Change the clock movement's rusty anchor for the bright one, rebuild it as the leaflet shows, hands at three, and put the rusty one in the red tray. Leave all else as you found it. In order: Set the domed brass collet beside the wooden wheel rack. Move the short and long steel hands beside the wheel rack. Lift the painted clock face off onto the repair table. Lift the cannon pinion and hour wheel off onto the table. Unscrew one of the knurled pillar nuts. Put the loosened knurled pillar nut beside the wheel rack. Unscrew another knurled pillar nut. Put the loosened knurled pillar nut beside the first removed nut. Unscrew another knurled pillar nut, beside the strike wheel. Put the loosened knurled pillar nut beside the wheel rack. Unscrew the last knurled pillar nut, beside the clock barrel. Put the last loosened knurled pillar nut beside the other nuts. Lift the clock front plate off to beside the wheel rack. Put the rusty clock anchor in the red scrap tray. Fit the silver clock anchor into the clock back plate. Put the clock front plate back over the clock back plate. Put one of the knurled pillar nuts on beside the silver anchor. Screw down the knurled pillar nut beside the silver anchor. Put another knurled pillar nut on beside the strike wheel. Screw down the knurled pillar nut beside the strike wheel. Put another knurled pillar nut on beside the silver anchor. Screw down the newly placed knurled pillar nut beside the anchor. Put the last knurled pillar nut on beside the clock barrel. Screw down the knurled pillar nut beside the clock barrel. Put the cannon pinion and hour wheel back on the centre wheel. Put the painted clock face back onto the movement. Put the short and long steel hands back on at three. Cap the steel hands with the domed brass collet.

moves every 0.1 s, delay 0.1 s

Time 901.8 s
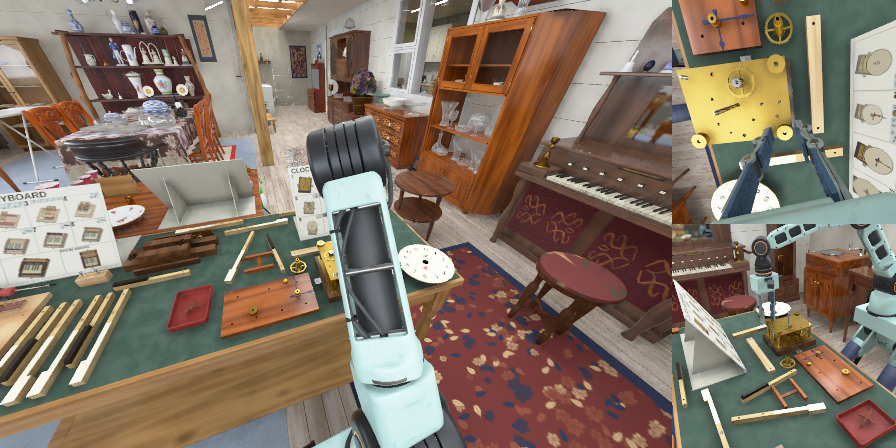C535 R512620404499600499451500587037e503526322

R500500500500471500500
R500500500500470500500
R501500500500470500500
R499500500500470500500
R500500500500470500500
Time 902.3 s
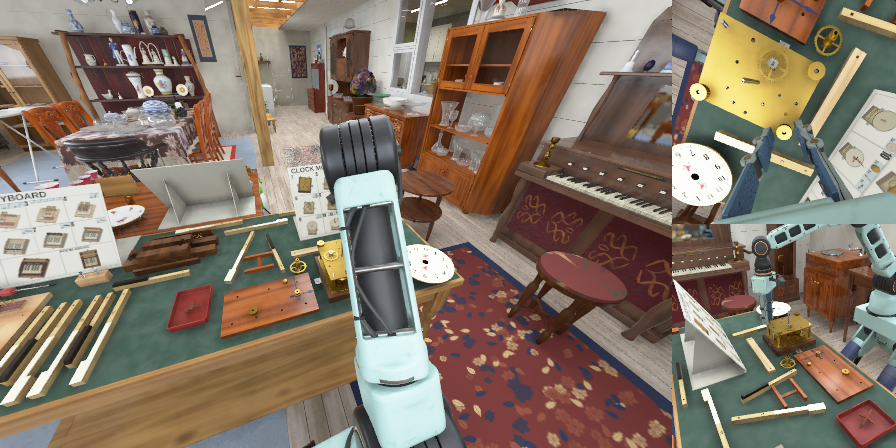C535 R512620405499600499412500547037e507526322

R500500500500473500500
R500500500500484500500
hold
R500500499
hold
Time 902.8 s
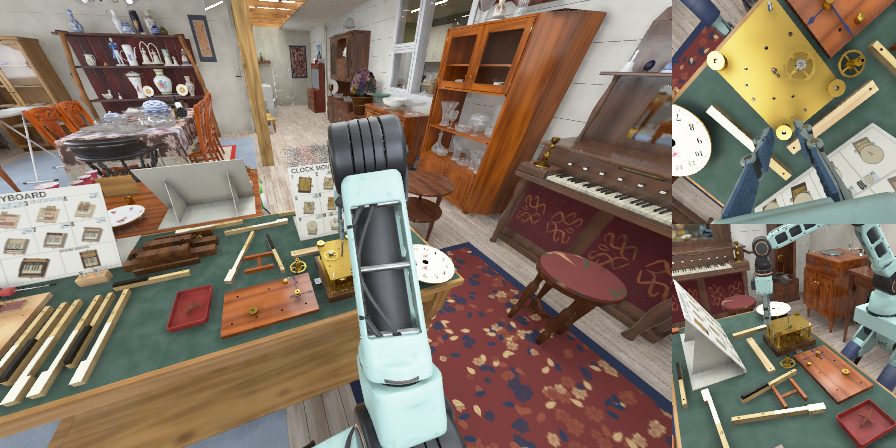C535 R512620405500600499401500517037e509525322

hold
hold
hold
R500500500500500500463
hold
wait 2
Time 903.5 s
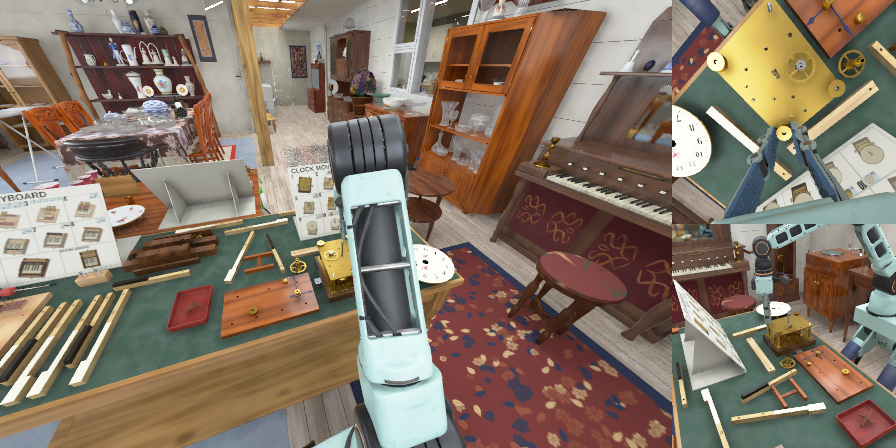C535 R512620405500600499401500517024e509525322

hold
hold
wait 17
R500500500500504500500
R500500500500518500500
R500500500500532500500
